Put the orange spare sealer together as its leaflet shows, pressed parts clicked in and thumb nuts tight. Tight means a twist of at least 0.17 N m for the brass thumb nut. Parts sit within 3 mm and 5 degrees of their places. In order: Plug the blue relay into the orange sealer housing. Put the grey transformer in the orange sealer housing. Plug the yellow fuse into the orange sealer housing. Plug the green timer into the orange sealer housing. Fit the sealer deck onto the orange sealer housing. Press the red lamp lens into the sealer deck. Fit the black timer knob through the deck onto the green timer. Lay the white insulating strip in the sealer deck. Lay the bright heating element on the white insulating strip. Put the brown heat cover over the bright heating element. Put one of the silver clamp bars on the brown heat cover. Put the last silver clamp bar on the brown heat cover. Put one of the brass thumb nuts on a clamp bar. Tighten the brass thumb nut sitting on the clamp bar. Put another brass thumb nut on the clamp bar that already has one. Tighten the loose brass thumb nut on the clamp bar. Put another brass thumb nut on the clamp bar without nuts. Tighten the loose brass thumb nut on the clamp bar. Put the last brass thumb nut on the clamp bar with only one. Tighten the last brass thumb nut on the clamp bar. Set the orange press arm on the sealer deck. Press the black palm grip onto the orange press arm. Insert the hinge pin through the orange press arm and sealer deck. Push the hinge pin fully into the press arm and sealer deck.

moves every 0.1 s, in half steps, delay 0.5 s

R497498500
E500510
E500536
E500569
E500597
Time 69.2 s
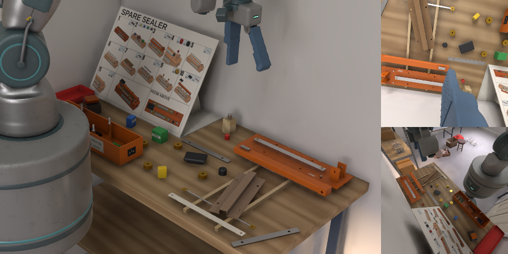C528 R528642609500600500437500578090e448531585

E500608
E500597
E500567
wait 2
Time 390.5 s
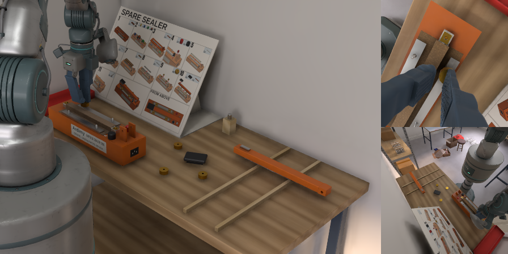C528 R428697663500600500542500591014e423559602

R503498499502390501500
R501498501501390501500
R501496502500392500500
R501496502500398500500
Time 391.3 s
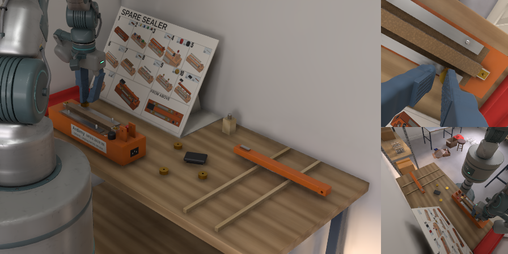C528 R430697664500600500406499533014e423560602

R500496500502458500500
R500498502502414500500
R498498502500392500500
R497498501500390500500
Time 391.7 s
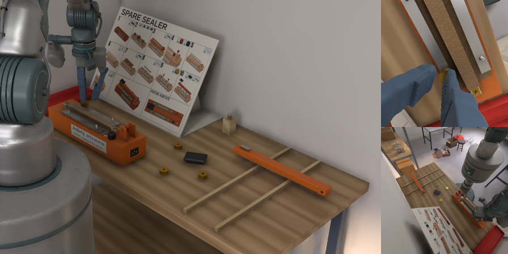C528 R430697664500600500400500494014e423560603

R497496501500390500500
R497496497501390499500
R496498498502390499500
R495498498500392500500
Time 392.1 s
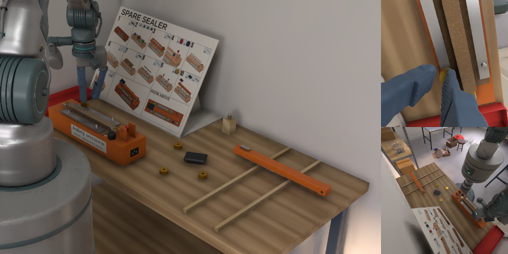C528 R430697665500600501410500457014e423560603

R495496497500392500500
R496496496500390500500
R497496495500390498500
R495498496501394498500
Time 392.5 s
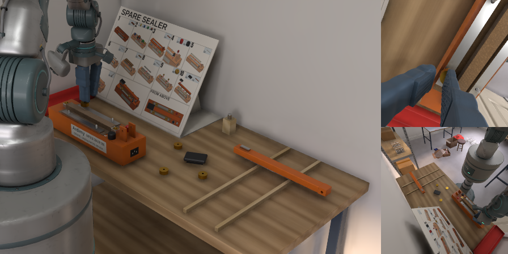C528 R429697665500600500467500405014e423560603

R496498495500404500500
R498498496500420500500
R500496497500454500500
R500496496500484500500
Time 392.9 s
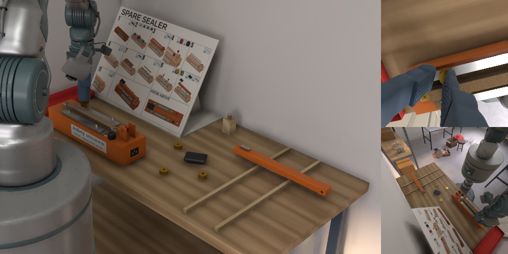C528 R428697665499600500544500410014e422560603

hold
R500498496502500499500
hold
hold
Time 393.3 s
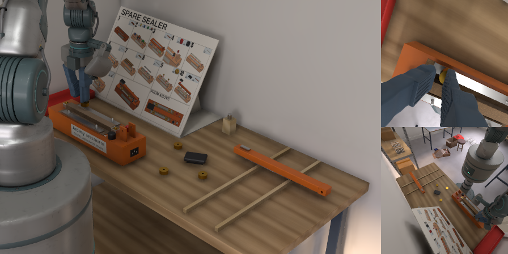C528 R428697665500600500589500454014e422560603

R499500498
R499504498
R501506497
R501504497500506500500
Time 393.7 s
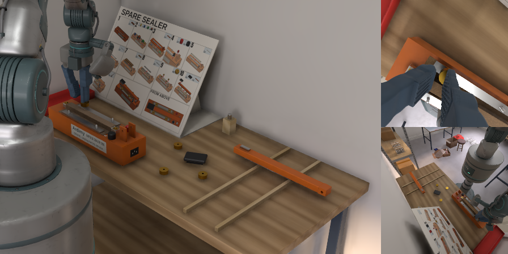C528 R428697665500600500590500456014e422560603

R502504499500530500500
R502504499500560500500
R503504501500588500500
R503504500501604502500
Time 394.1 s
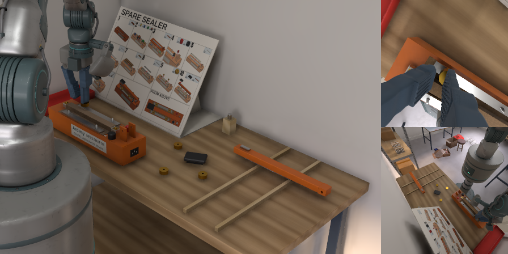C528 R427698665500600500590500456014e422560603

R503504500501610501500
R503504499500610500500
R503504499500610500500
R504504499500610500500
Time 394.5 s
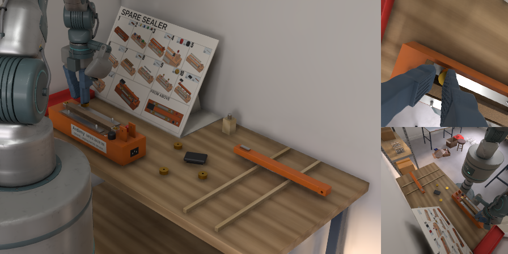C528 R428698665500600500579500439014e422561603

R504504498500610500500
R503504497500612500500
R503504497502612499500
R504504495503610500500
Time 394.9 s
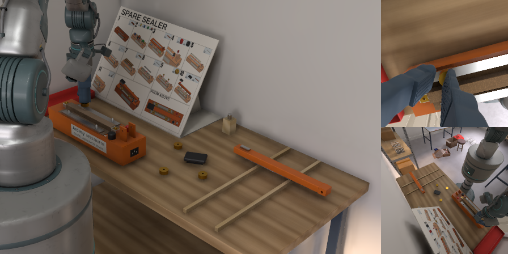C528 R429698666500600500506500400014e423561604

R503504494501610501500
R501504494500610500500
R499504491500610500500
R498504489500604500500
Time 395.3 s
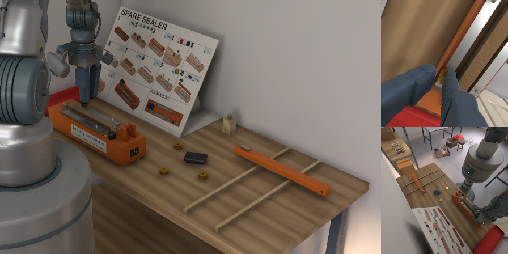C528 R429698665500600499433499425014e423561604

R496504492500568500500
hold
R496504495500504500500
hold
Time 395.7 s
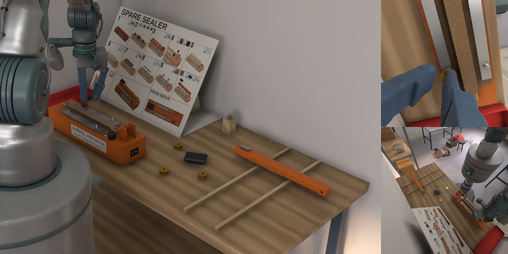C528 R430698665500600500400500494014e424561603

R496504495500508500500
R495504493500544500500
R495504493500584500500
R496504491501606502500
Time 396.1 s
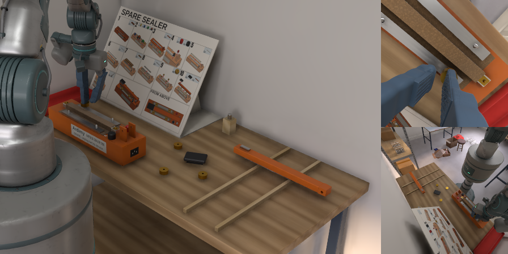C528 R430698664500600500406500533014e423560603

R495506494501610502500
R494506495499610501500
R493506496499610502500
R492506497500610500500
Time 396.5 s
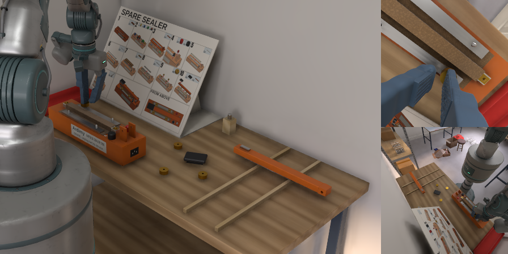C528 R430698664500600500414500551014e423560603

R493506495500610500500
R494506496498610500500
R495506497499612502500
R495506498500612500500
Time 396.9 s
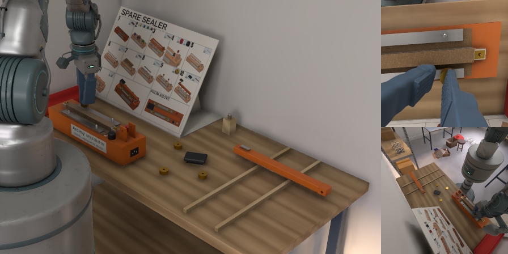C528 R429698663500600500475500597014e423560603

R494506499500608500500
R494506500500596500500
R496506500499580502500
R496506499499548502500
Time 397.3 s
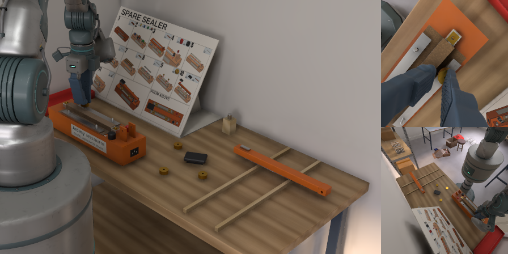C528 R428698664500600500550500586014e423560603

hold
R498506498502504500500
hold
hold
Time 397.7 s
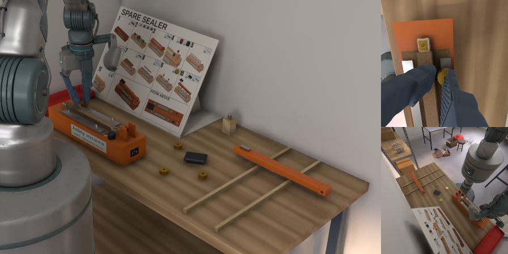C528 R428698664501600500595499531014e422561603

R498496498
R498488498500494500500
R499486496500472500500
R501488494500446500500
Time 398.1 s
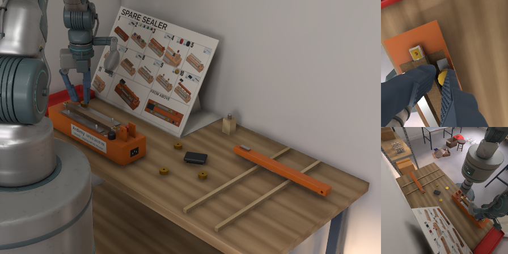C528 R428698664500600500599500517014e422560603

R501494494500424500500
R502498494500412500500
R501498494500406500500
R502496494500404500500
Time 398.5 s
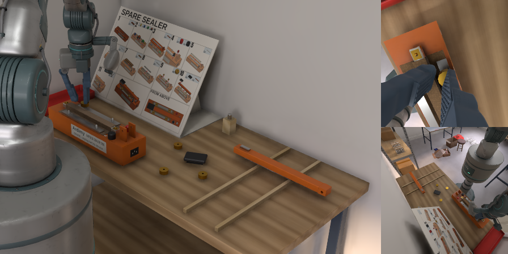C528 R427697665500600500598500520014e422559602

R503496495501404501500
R504498495501404502500
R506498498500404500500
R504496499500404500500
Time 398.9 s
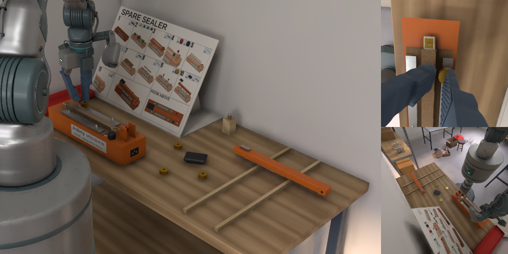C528 R428697664500600500573500569014e422559602

R502496498502404500500
R502496498502406500500
R503496499500414500500
R503498499500430500500
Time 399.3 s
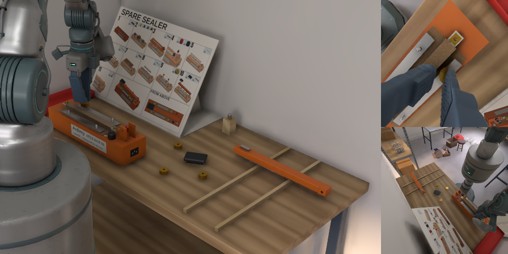C528 R429697663499600500512500599014e423559602

R501498498500458500500
hold
hold
hold
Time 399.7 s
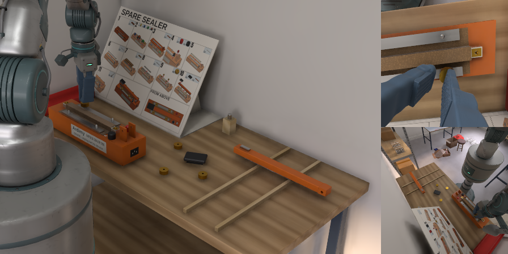C528 R429696664500600500447500585014e423559602

R499502499
R497506500
R497508500
R499508499
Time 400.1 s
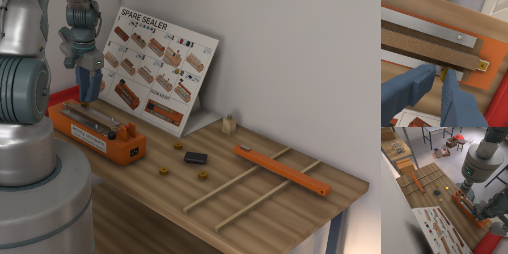C528 R430696664500600500427500568014e423559602

hold
hold
R499502496500522500500
R499502496500540500500
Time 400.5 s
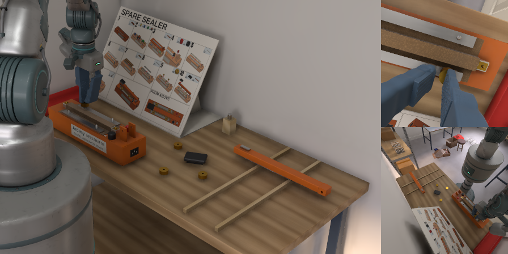C528 R429698664500600500427500569014e423560603

R498502496500534500500
hold
hold
hold
